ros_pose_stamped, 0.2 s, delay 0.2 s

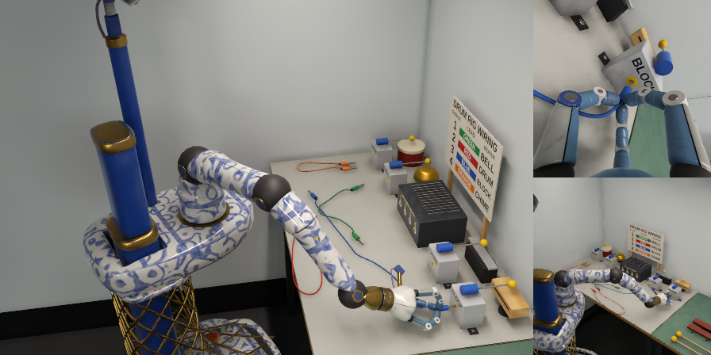R 430 -630 41, 84 -39 -37, -20 -87 45, 9, tips 0 -13 133, 11 6 132, -10 6 133. Base. Camera -484 -1413 1188, 41 75 -53, 86 -51 -6
pose: {position: {x: 0.4303, y: -0.6296, z: 0.0412}, orientation: {x: 0.827, y: 0.032, z: 0.500, w: 0.254}}
gripper: {position: 0.0089}
thumb: {thumb_x: 0.0000, thumb_y: -0.0128, thumb_z: 0.1326}
index: {index_x: 0.0111, index_y: 0.0064, index_z: 0.1323}
middle: {middle_x: -0.0104, middle_y: 0.0055, middle_z: 0.1328}
base: {forward: 0.0000, left: 0.0000, turn_left: 0.000}

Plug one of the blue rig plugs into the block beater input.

pose: {position: {x: 0.4371, y: -0.6336, z: 0.0440}, orientation: {x: 0.827, y: 0.032, z: 0.500, w: 0.254}}
gripper: {position: 0.0000}
thumb: {thumb_x: 0.0000, thumb_y: -0.0068, thumb_z: 0.1287}
index: {index_x: 0.0018, index_y: 0.0012, index_z: 0.1264}
middle: {middle_x: -0.0005, middle_y: 0.0004, middle_z: 0.1259}
